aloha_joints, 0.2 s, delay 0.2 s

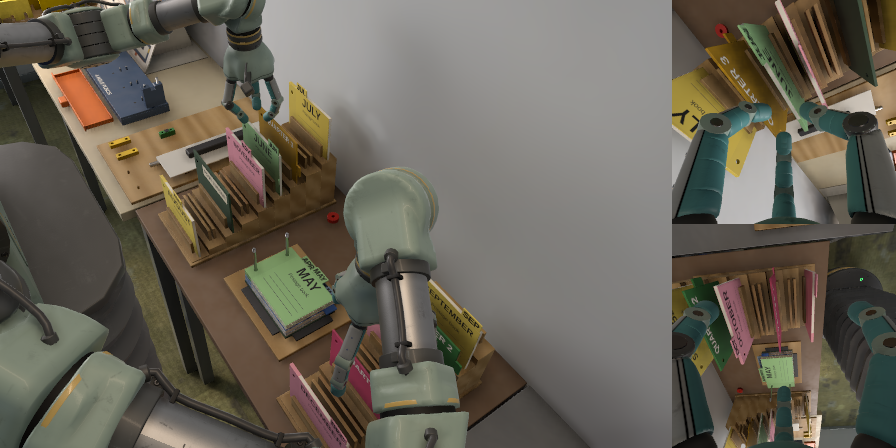R joints 58 53 -52 121 133 -140 -30, 417 -281 255, 0 0 -100, -81 59 0, 137, tips 0 -77 146, 66 38 147, -66 38 147. L joints 59 35 -47 90 112 -137 91, 561 258 226, 8 0 -100, -100 1 -8, 33, tips 0 27 147, 20 -12 147, -20 -12 147. Torso joints 480. Base. Camera 137 -542 870, 43 53 -73, 81 -58 5
[1.031, 0.612, -0.823, 1.572, 1.954, -2.397, 1.580, 0.23, 0.000, 0.027, 0.147, 0.020, -0.012, 0.147, -0.020, -0.012, 0.147, 1.019, 0.925, -0.912, 2.110, 2.328, -2.450, -0.519, 0.96, 0.000, -0.077, 0.146, 0.066, 0.038, 0.147, -0.066, 0.038, 0.147, 0.480, 0.000, 0.000, 0.000]

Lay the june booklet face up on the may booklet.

[1.005, 0.611, -0.804, 1.571, 1.920, -2.380, 1.545, 0.01, 0.000, 0.011, 0.140, 0.001, -0.001, 0.137, -0.001, 0.000, 0.137, 1.020, 0.925, -0.912, 2.110, 2.328, -2.450, -0.518, 0.97, 0.000, -0.078, 0.146, 0.066, 0.038, 0.146, -0.067, 0.038, 0.146, 0.481, 0.000, 0.000, 0.000]
